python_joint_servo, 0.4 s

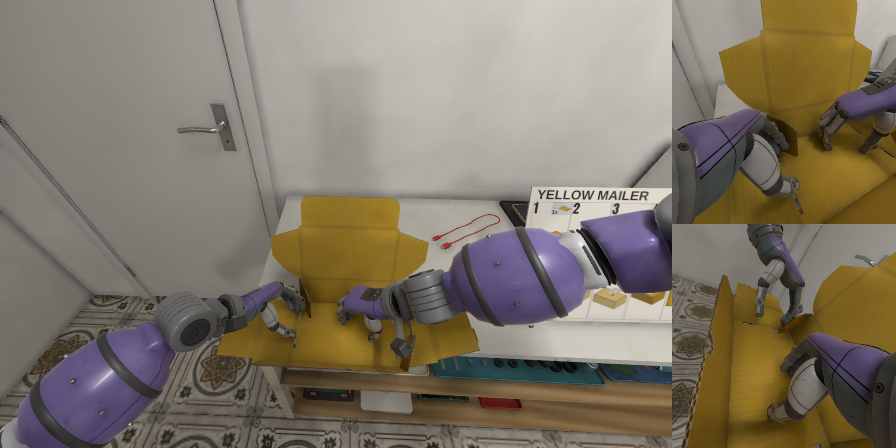R joints 116 30 -132 106 31 -20 63, 439 -22 777, -3 2 -100, 54 84 0, 51, tips 15 13 125, 21 80 126, 4 79 125, -12 80 122. L joints 28 43 -25 115 48 -44 36, 439 113 799, -4 -57 -82, -99 11 -2, 45, tips 15 -16 124, 21 -76 125, 4 -77 125, -12 -78 122. Torso joints 425. Base. Camera 170 6 1314, 75 6 -66, 8 -100 0
right.servo_j([2.018, 0.522, -2.313, 1.859, 0.540, -0.346, 1.102])
right.gripper.move(0.051)
right.move_thumb(0.015, 0.013, 0.125)
right.move_index(0.021, 0.080, 0.126)
right.move_middle(0.004, 0.079, 0.125)
right.move_ring(-0.012, 0.080, 0.122)
left.servo_j([0.484, 0.747, -0.431, 2.001, 0.842, -0.776, 0.630])
left.gripper.move(0.045)
left.move_thumb(0.015, -0.016, 0.124)
left.move_index(0.021, -0.076, 0.125)
left.move_middle(0.004, -0.077, 0.125)
left.move_ring(-0.012, -0.078, 0.122)
torso.move(0.425)
base.move(0.000, 0.000, 0.000)

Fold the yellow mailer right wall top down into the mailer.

right.servo_j([1.984, 0.518, -2.306, 1.831, 0.524, -0.338, 1.103])
right.gripper.move(0.036)
right.move_thumb(0.015, 0.023, 0.124)
right.move_index(0.021, 0.081, 0.126)
right.move_middle(0.004, 0.088, 0.128)
right.move_ring(-0.012, 0.081, 0.122)
left.servo_j([0.501, 0.723, -0.442, 1.989, 0.817, -0.774, 0.628])
left.gripper.move(0.046)
left.move_thumb(0.015, -0.017, 0.125)
left.move_ring(-0.013, -0.079, 0.122)
